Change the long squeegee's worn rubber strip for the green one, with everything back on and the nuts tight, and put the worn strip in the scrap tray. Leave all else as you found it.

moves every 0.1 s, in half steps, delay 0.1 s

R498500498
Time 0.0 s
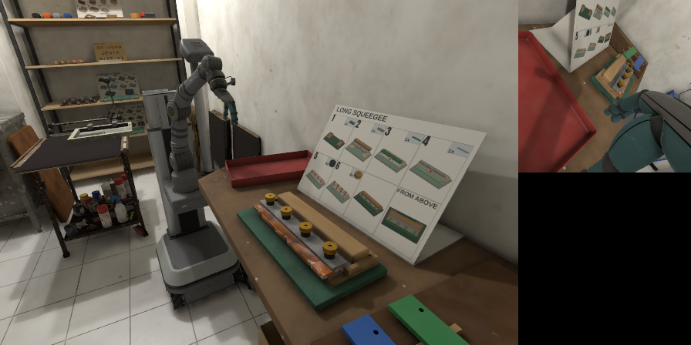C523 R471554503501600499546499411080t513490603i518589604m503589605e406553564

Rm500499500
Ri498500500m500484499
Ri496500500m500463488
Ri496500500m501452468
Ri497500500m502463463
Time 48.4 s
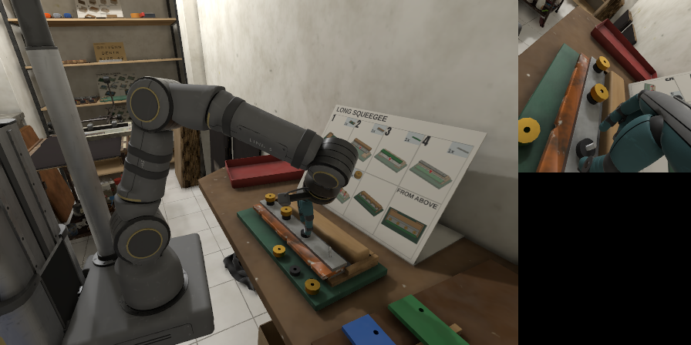C523 R519585376499600503492497600023t513514605i513564606m505536562e455517374

R502512498500502500500t500503500i500496500
R503522496t500505500i500494500
R503526496500504500500i500494500
R503522496t500505500i500494500
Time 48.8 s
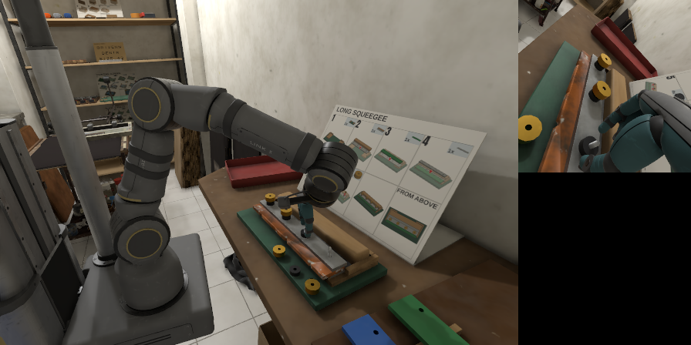C523 R520587376499600503493497600018t513517605i513560606m505536562e456517374

R502514498t500504500i500494500
Rt499504500i500494500
R500504500t499505500i500493500
Rt499505500i500498500
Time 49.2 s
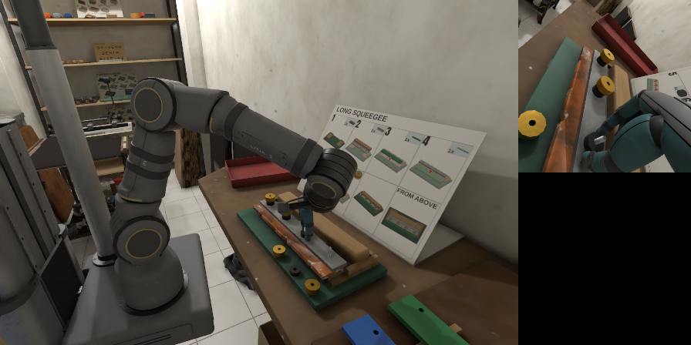C523 R520589376499600503494497600012t513520605i513554606m505536563e457518374

Rt499506500
Rt500506500i499499499
Rt500506500
R502502500t500503499i500495499
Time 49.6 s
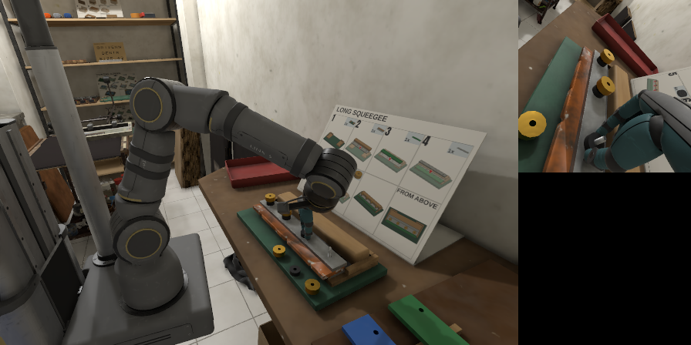C523 R520589376499600503494497600008t512524605i513554606m505536563e456518374

R502496500t501507498i501490498m500500499
R502488500t501511496i502486496m500500497
R502474500
R502464498m500500497
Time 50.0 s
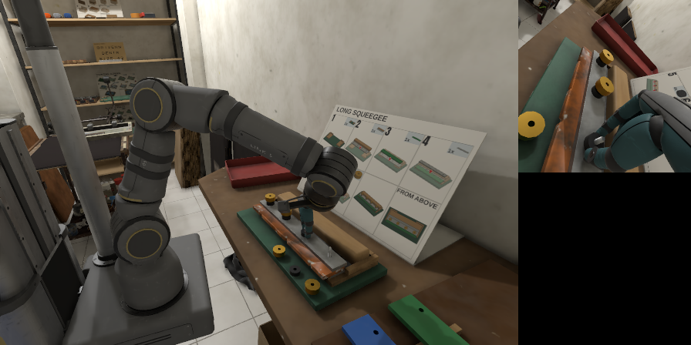C523 R520588376499600503494497600007t512525605i513553606m505536561e456518374

R502464498m500500497
R503468496500498500500
R495478483500488500500
R486490463500478500500m500500497
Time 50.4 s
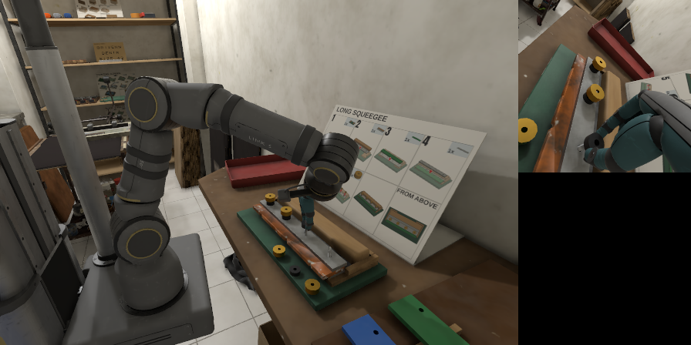C523 R520582375499600503493497600007t512525605i513552606m505537558e455517373

R471510436500468500500
R460530416500464500500
R458544414500462500500m500500498
R465552423500464502500
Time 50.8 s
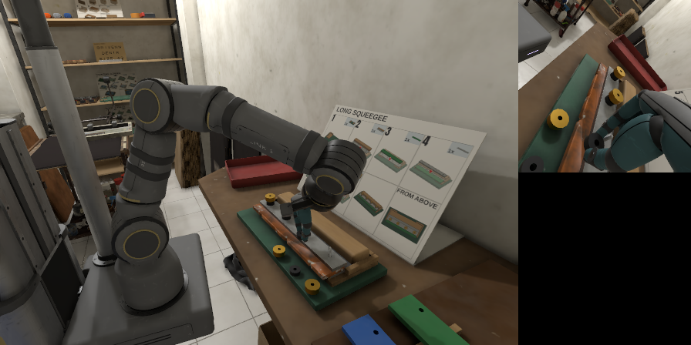C523 R515584365499600503476497597007t512524605i513552606m505537555e457518372

R478552450500474502500
R489546472m500501498
R497534491
R500522498e513506508
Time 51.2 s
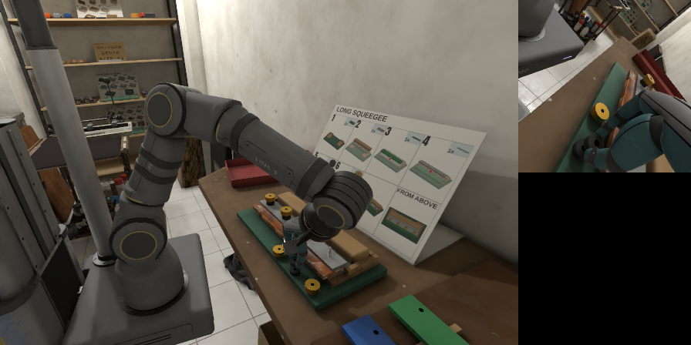C523 R512593356498600503463497593008t512524605i513552606m505537553e463520372

R502512500
hold
R500502500
hold
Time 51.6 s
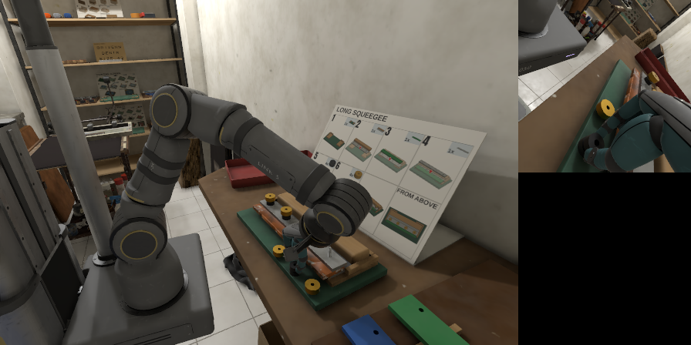C523 R512595356498600503462497593008t512524605i513552606m505538553e465521373

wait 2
R502500500500502500500t500506499i501494499
R502500498500504500500t501500500i500499500
Rt500499500i500501500
Rt500498500i500501500
R500500500500502500500t500498500i500502500
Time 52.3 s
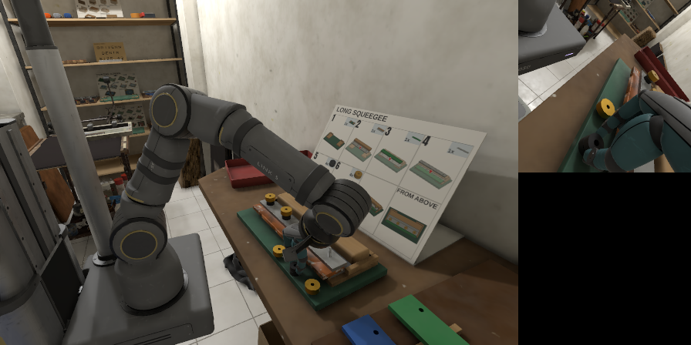C523 R512595356498600503464497593009t513523605i513553606m505538553e464521372

R500496500t500497500i500503500
R500476500t500493499i500509499m500499504
R501454506500504500500t500489499i500512499
R502440537500522500500t500492500m500499507
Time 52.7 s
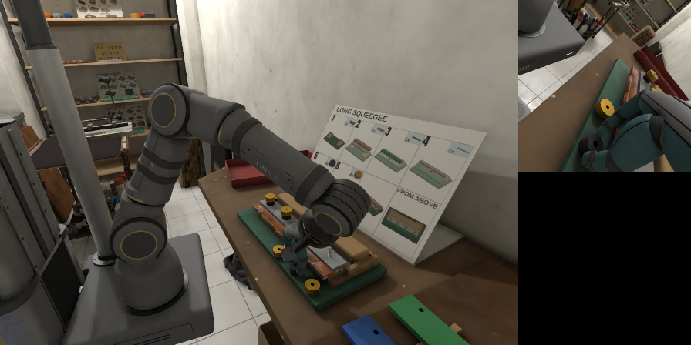C523 R512594356498600503465497594015t512520605i513557606m505537553e464521372

R501440575500544500500m500500506
R501452612500566500500m500500505
R497462633500578500500m500500503
R495472643500584500500
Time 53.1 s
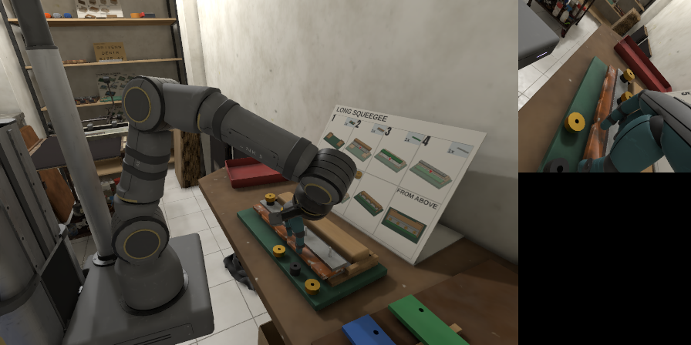C523 R512586364499600502479498598027t512512605i513567605m505536560e452516370

R494480639500582500500
R497494611500566500500
R499508577502546498500i500499500
R501512541502526498500
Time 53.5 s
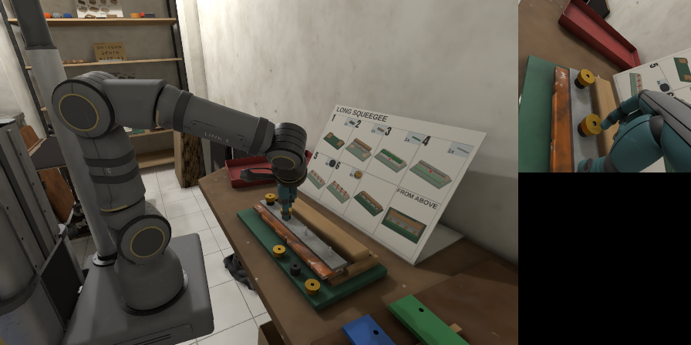C523 R511581389499600501528499596027t512512605i513567605m505536562e433514360

hold
hold
hold
hold
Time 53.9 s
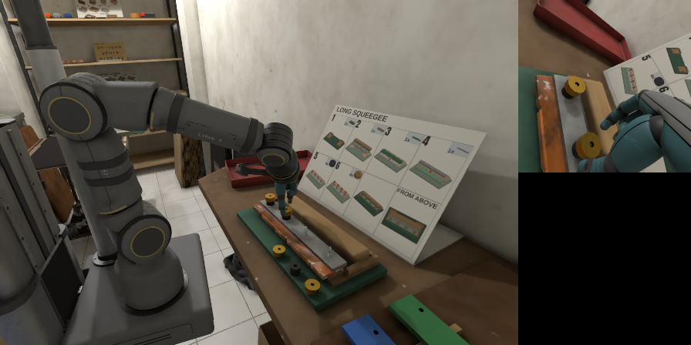C523 R511583394500600502539498592027t512512605i513566605m505536562e431514359

R502506500
R502512500
R502514500
R502514500
R502510500
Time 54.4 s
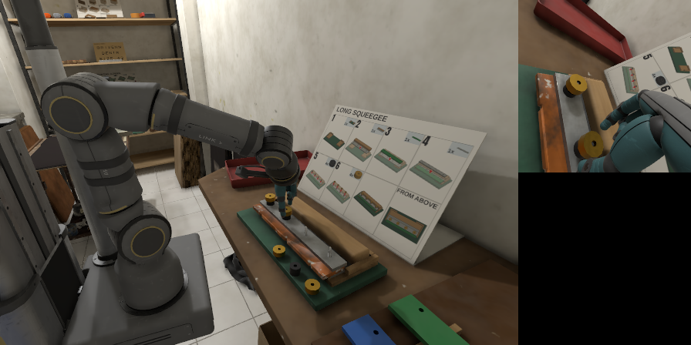C523 R511584394500600502539498592027t512512605i513566605m505536562e431514359

R500508500
R500504500
hold
R502500500
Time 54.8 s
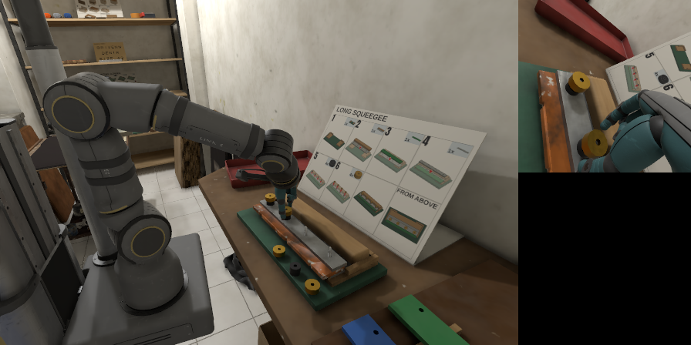C523 R511586395500600502539498592027t512512605i513566605m505536562e432514359

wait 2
R525500510
R545502522
R551504535
R539504543
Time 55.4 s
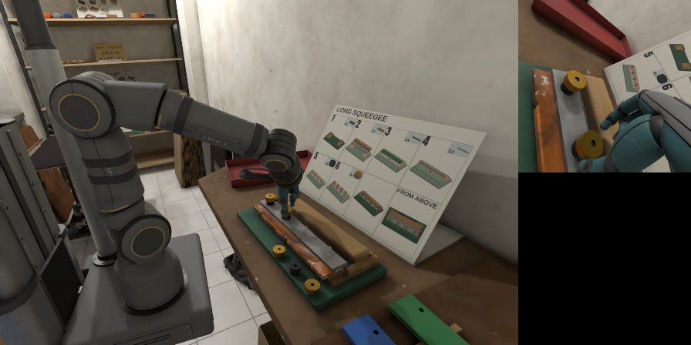C523 R512586395500600502539498592027t512512605i513566605m505536562e435514362

R512502549
R488500547t501502500
R467500529
R454498508t503502500
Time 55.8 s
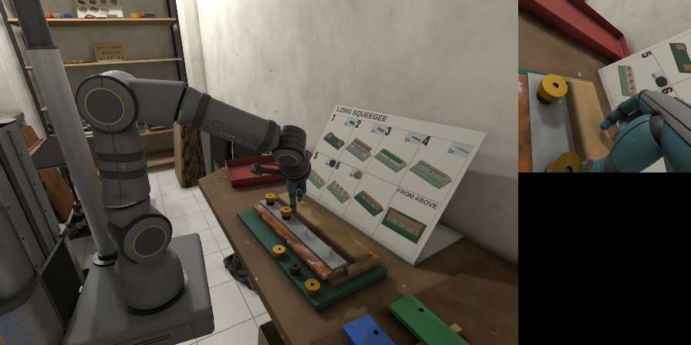C523 R517586403500600502539498592027t510511605i513566605m505536562e439514366

R454498482t506500500
R466498462t506496500
R489500447t505492500
R514500444t501489501
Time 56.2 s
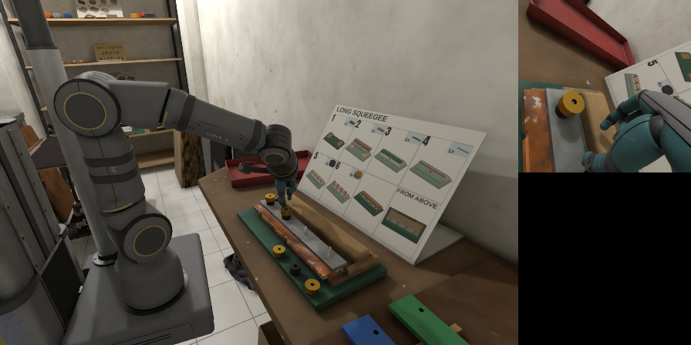C523 R511586403500600502539498592018t515521604i513566605m505536562e433514361

R538500458t496488501
R552500483t493490500
R549500513t491496500
R535502534t493500500
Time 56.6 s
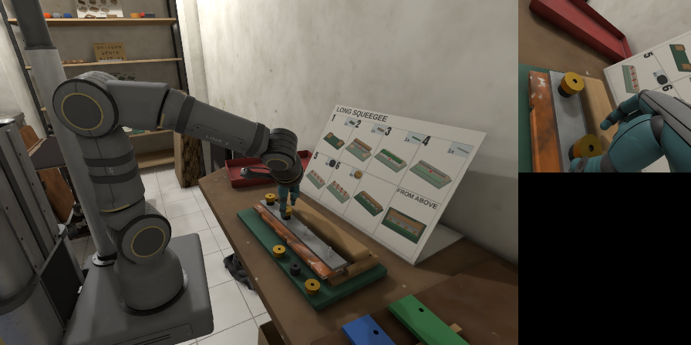C523 R514586397500600502539498592031t517507604i513566605m505536562e435514362

R508498546t496502500
R484498546t500505500
R462498530
R451502512t504505500
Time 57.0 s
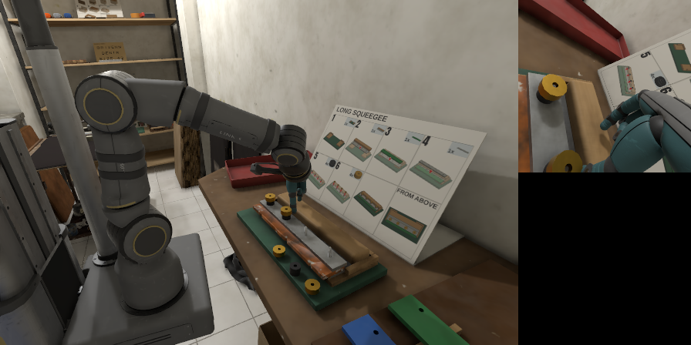C523 R517586403500600502539498592030t509508604i513566605m505536562e439514365

R451502487t507502501
R461502465t508497501
R486500451t507493501
R513498447t503490501
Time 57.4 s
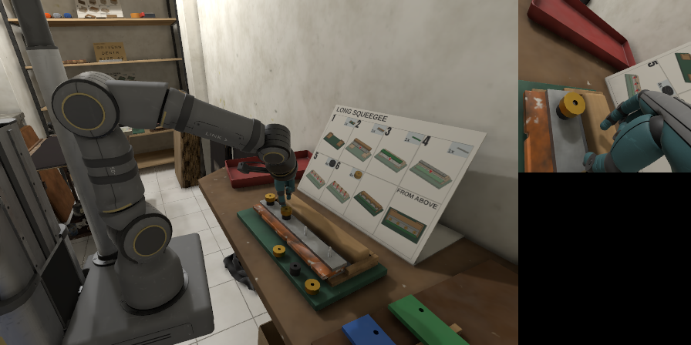C523 R510586403500600502539498592018t514520604i513566605m505536562e432514360

R539498462t499490501
R554500483t495492501
R553502511t492496500
R541502534t492501500
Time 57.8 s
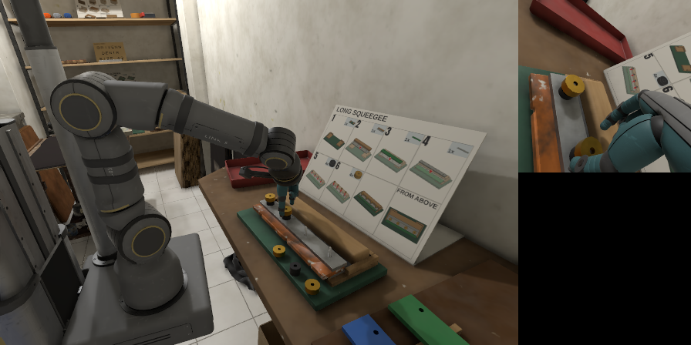C523 R512585397500600502539498592029t521509605i513566605m505536562e435514361

R512500547t494504499
R484498546t497505500
R462498530t499505500
R450500509t502504500
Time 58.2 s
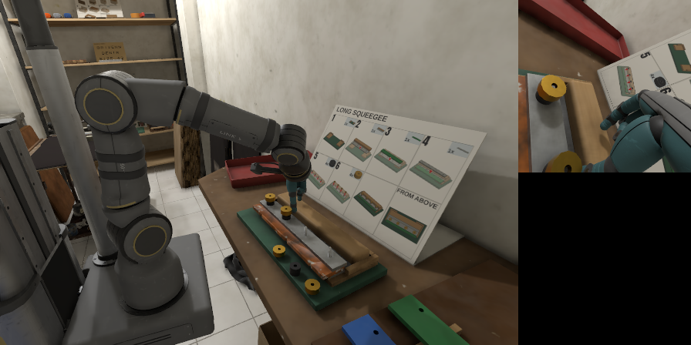C523 R517586403500600502539498592030t509509604i513566605m505536562e439514365

R452500484t506502500
R462500463t508497501e461508457
R488500451t507492501
R513500449t504488501
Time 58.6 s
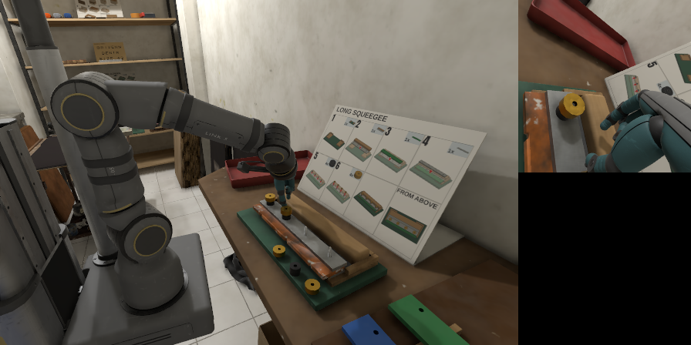C523 R510585403500600502539498592017t511522603i513566605m505536562e432514359

R539502462t499488501
R554502481t496490500
R553502509t493495500
R541500534t492501500
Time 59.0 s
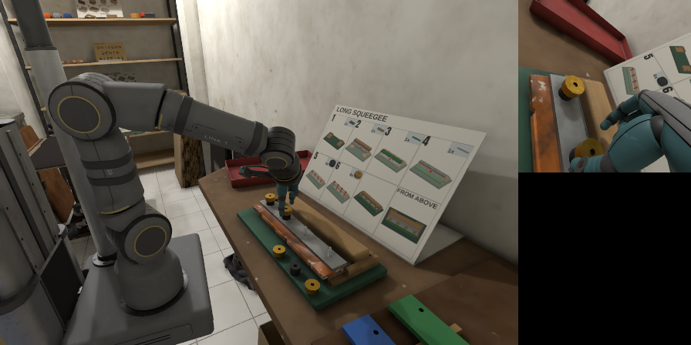C523 R513585397500600502539498592032t519506604i513566605m505536562e435514360

R512500547t494504500
R486500546t497506500
R464500530t499505500
R452498510t503505500
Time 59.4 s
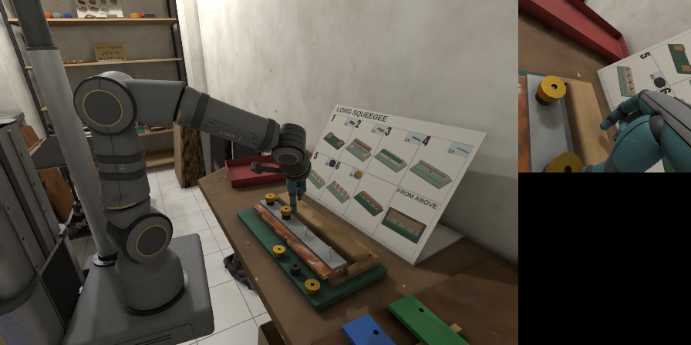C523 R517585403500600502539498592031t508508604i513566605m505536562e439514365

R452498484t507502501
R462500461t508498501
R487502447t507494501
R514502446t503490501
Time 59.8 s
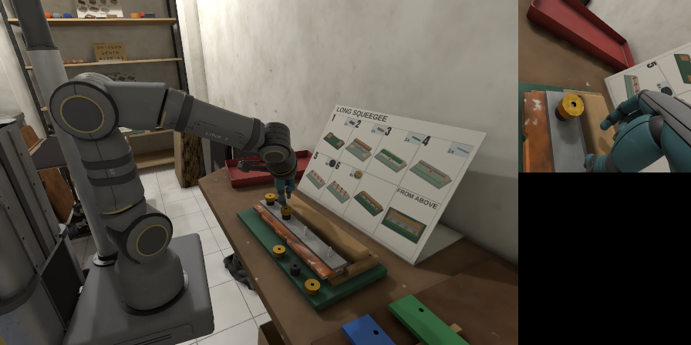C523 R510585404500600502539498592018t512520604i513566605m505536562e432514359

R539502460t499489501
R554500483t495490501
R551500511t492495500
R537500535t492501500
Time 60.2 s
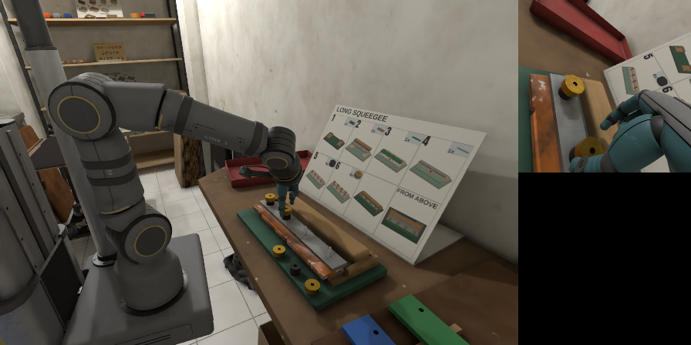C523 R513585397500600502539498592032t519507605i513566605m505536562e435514360

R510500546t495503500
R485498548t498505500
R462498532t501505500
R449498511t504505500
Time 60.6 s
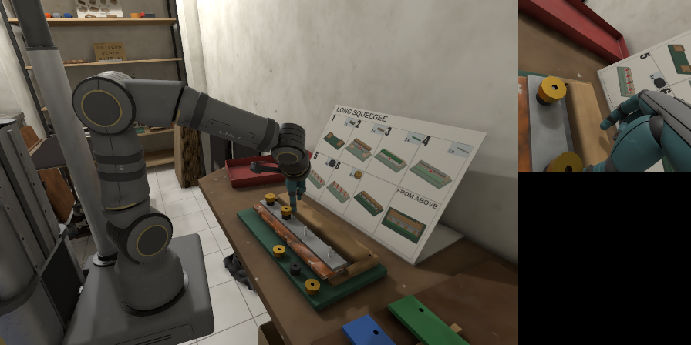C523 R517585403500600502539498592031t507508604i513566605m505536562e438514364

R452500485t507502500
R464502463t508498500
R491502448t506495500
R514502446t503493501
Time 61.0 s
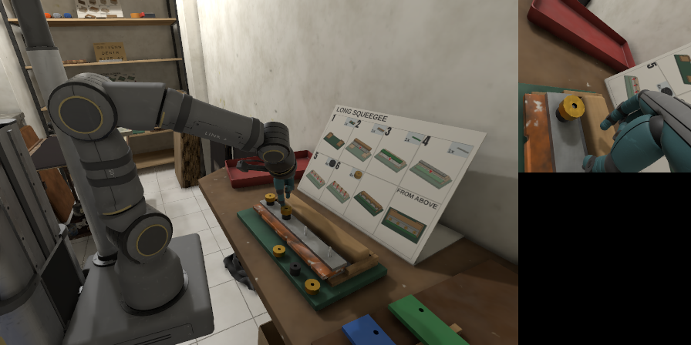C523 R510585404500600502539498592020t512518604i513566605m505536562e432514358

R535500461t499492501
R549500484t496492501
R547500512t493496500
R537500535t492501500
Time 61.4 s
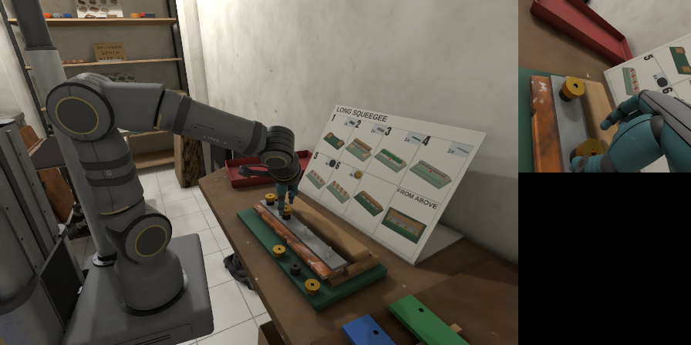C523 R513585397500600502539498592031t519508605i513566605m505536562e434514360

R512498549t493506500
R489496549t497510500
R466498535t502511500
R451500512t506510500
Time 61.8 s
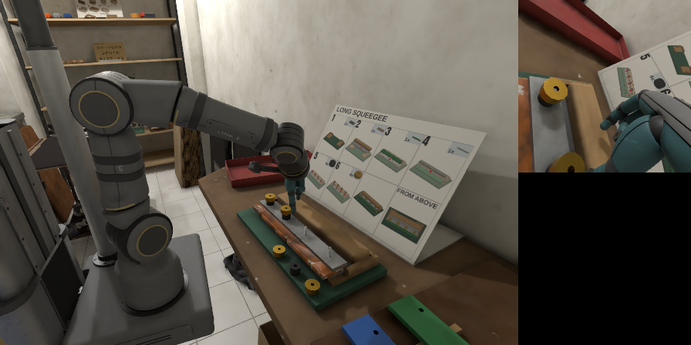C523 R517585403500600502539498592033t505505604i513566605m505536562e438514364

R454502482t509505500
R467504458t508500501e467506456
R490504439t506497501
R508504432t503493501
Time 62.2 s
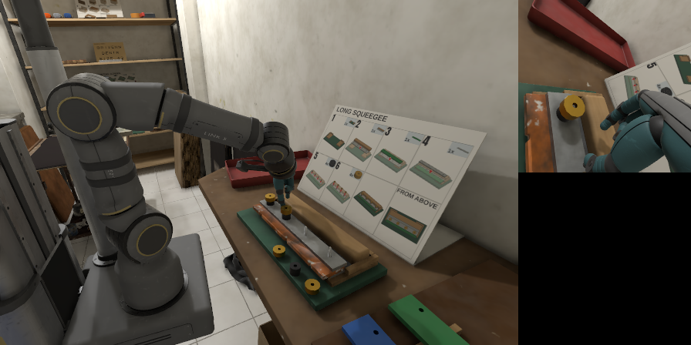C523 R510585404500600502539498592019t511519603i513566605m505536562e432515358

R516502446t499491501
Rt496492501
Rt496496500
R503500496t497499500
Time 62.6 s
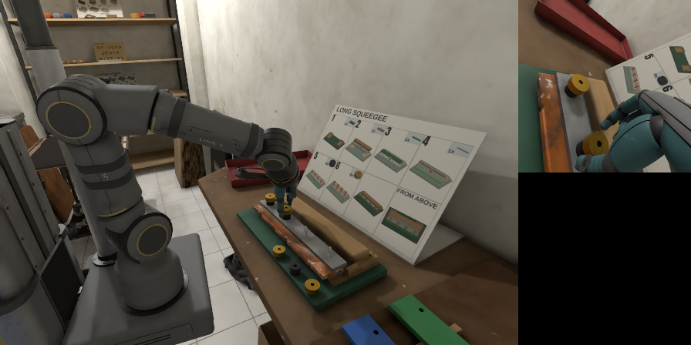C523 R510585395500600502539498592025t516514604i513566605m505536562e432515356

hold
hold
R502500500500494500500t500506500i500495500
R500500500500484500500
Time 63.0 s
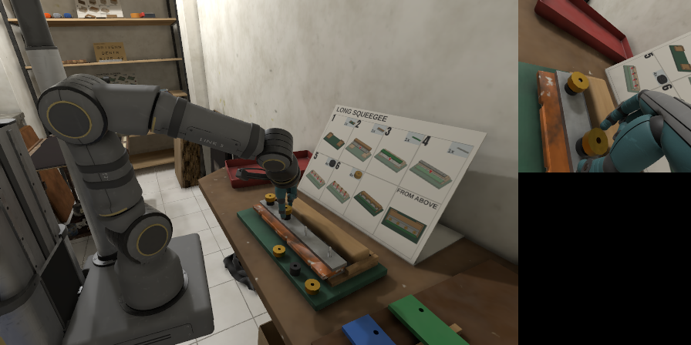C523 R511585394500600502539498592027t513512604i513566605m505536562e432515356

R500500500500476500500t500505500i500495500
R500500500500472500500t500504500i500495500
R502500500500474500500t500504500i500495500
R502498500t500504500i500495500
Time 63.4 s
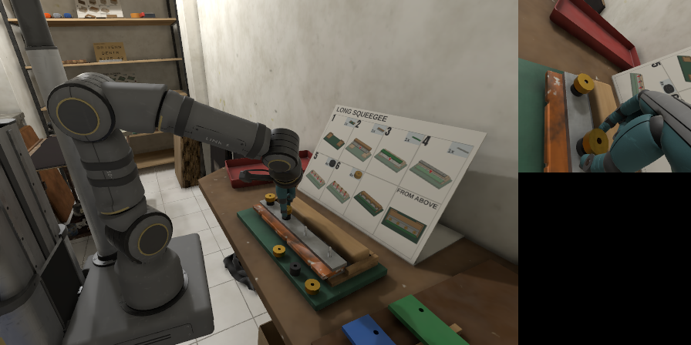C523 R511585394500600502529498596019t513517605i513561605m505536562e434514358

Rt500504500i500495500
Rt500504500i500495500
R500500500500490500500t499503499i500497499
R500500500500474500500t500506498i501493498m500500498
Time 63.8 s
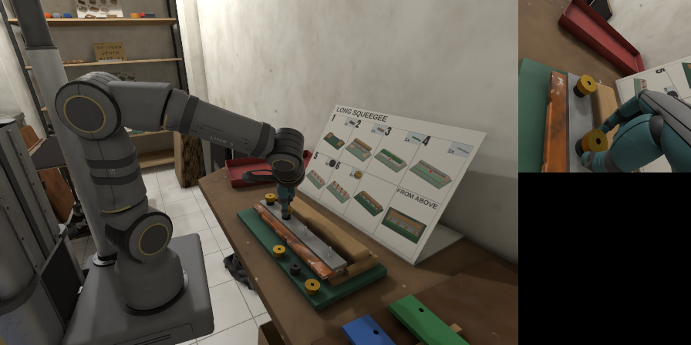C523 R511585394500600502522498598014t513520605i513557606m505536562e436514359

R500500500500452500500t500509498i501491498m500500497
R500500500500432500500
R502500500500424500500i501491498m500500497
R502500500500424500500t500509498m500500497
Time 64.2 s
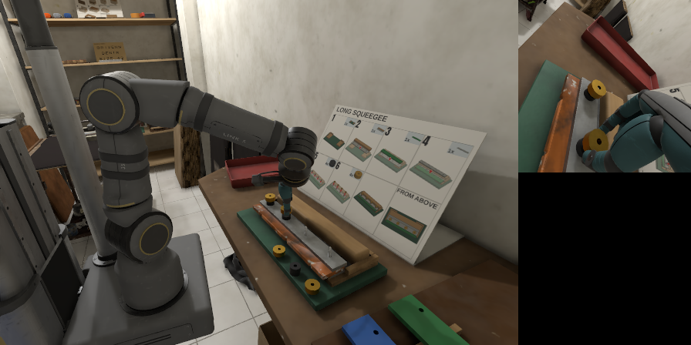C523 R511585394500600502494498600012t513522604i512556605m505536559e441514366

R502498500500442502500
R500492500500464502500m500500497
R500490498
hold
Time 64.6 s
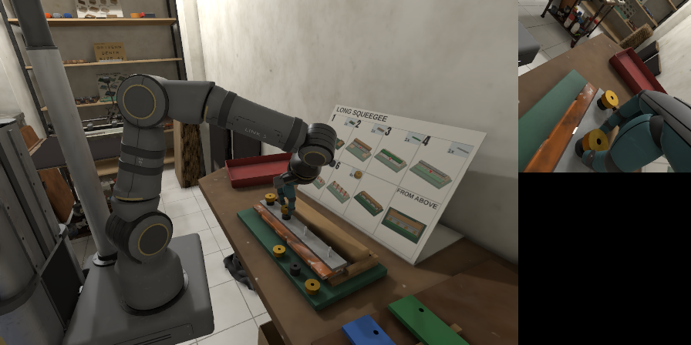C523 R511584394499600501463498593012t513522604i513556605m505537556e450516376

Rm500500498
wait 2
R502492500
R500486500m500501499
R502484500
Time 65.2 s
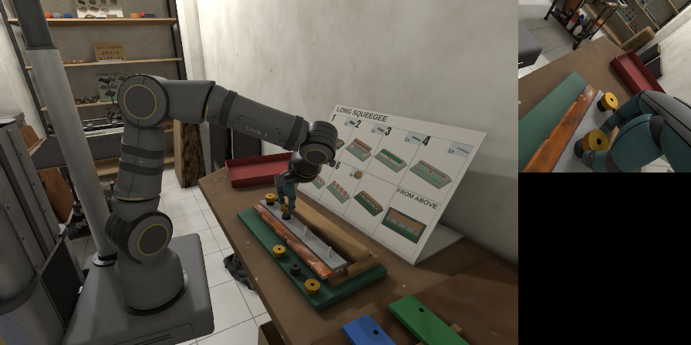C523 R511584393498600501463498593012t513522604i512556605m505537554e450516376

R498486498
R490490490
R477494480
R459508468
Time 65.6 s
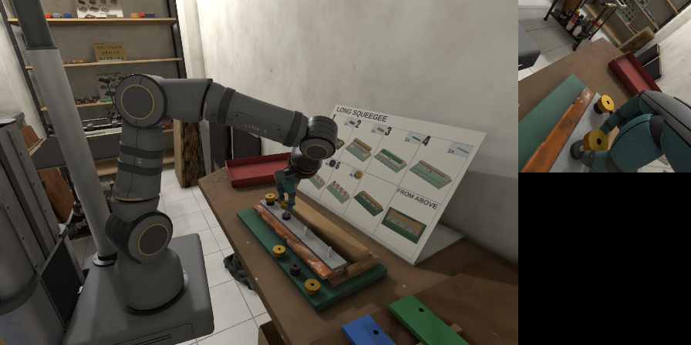C523 R510581393498600501463499593012t513522604i512556605m505538553e449516375

R446524462
R439542463
R443554468
R457558478
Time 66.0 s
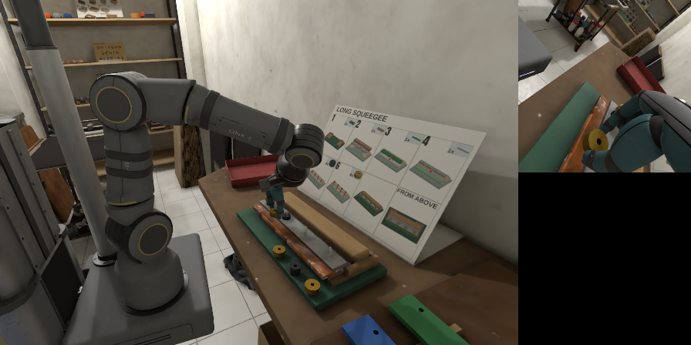C523 R504583388499600501463498593012t513522604i512556605m505538553e442514367

R476558488
R489546494
R496532499
R500518500
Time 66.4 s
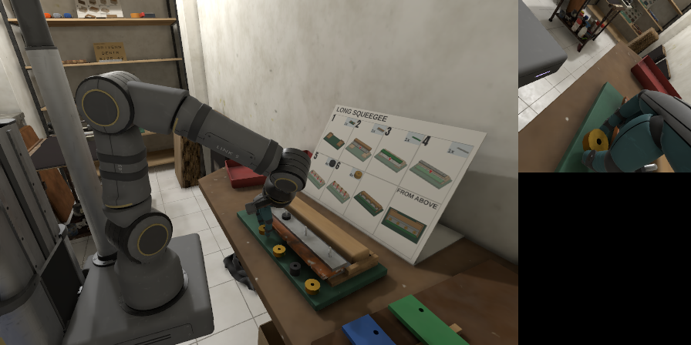C523 R497594385498600501463498593012t513522604i512556605m505538553e441514365

hold
hold
hold
hold
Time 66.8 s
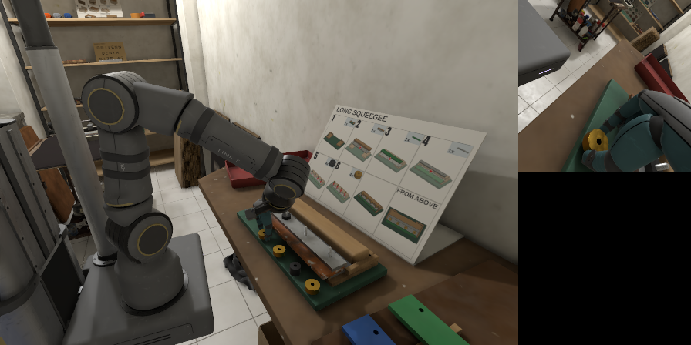C523 R497596385498600501463498593012t513522604i512556605m505538553e442514366

R502500498500502500500t500504499i501495499
R502500498500504500500t500499500i500499500
Ri500501500
Rt500499500i500502500
Rt500498500i500503500
R502496500t500497500i500503500
